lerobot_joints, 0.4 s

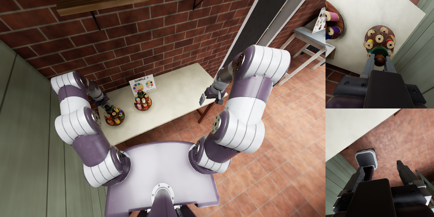R joints 25 12 31 100 0 37 -25, 385 -340 1132, 0 0 -100, 0 -100 0, 94. L joints 23 46 27 69 0 37 -165, 496 371 1011, 1 0 -100, -61 79 0, 30. Torso joints 881. Base. Camera 9 -8 1741, 51 -5 -86, -10 -100 0
{"right_j1.pos": 24.9, "right_j2.pos": 12.1, "right_j3.pos": 31.3, "right_j4.pos": 99.8, "right_j5.pos": 0.0, "right_j6.pos": 36.9, "right_j7.pos": -24.9, "right_grip.pos": 100, "left_j1.pos": 22.8, "left_j2.pos": 46.5, "left_j3.pos": 26.6, "left_j4.pos": 69.0, "left_j5.pos": 0.0, "left_j6.pos": 37.5, "left_j7.pos": -165.4, "left_grip.pos": 32, "t1.pos": 881.1, "forward.pos": 0.0, "left.pos": 0.0, "turn_left.pos": 0.0}

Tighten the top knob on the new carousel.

{"right_j1.pos": 24.9, "right_j2.pos": 12.1, "right_j3.pos": 31.3, "right_j4.pos": 99.7, "right_j5.pos": 0.0, "right_j6.pos": 37.0, "right_j7.pos": -24.9, "right_grip.pos": 100, "left_j1.pos": 22.8, "left_j2.pos": 46.6, "left_j3.pos": 26.7, "left_j4.pos": 68.9, "left_j5.pos": 0.0, "left_j6.pos": 37.4, "left_j7.pos": -165.8, "left_grip.pos": 47, "t1.pos": 880.9, "forward.pos": 0.0, "left.pos": 0.1, "turn_left.pos": 0.0}
